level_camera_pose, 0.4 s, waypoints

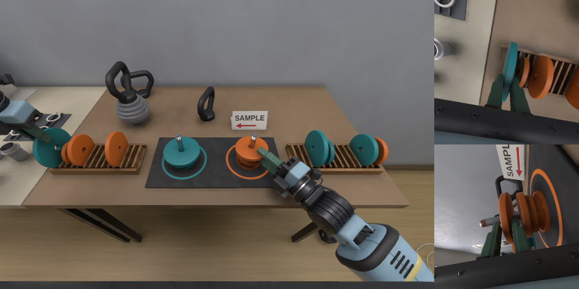R 127 400 298, -62 -1 78, 0 100 1, 19. L -489 355 321, 0 99 14, 100 0 0, 13. Base. Head 0 50. Camera 1252, 0 77 64, 100 0 0
R532600324438499578500600501019 L378589330500599514600500500013 B500500500 E500500

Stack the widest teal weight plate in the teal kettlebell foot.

R532600324438500578501600501019 L378584330500599514600500500000 B501500500
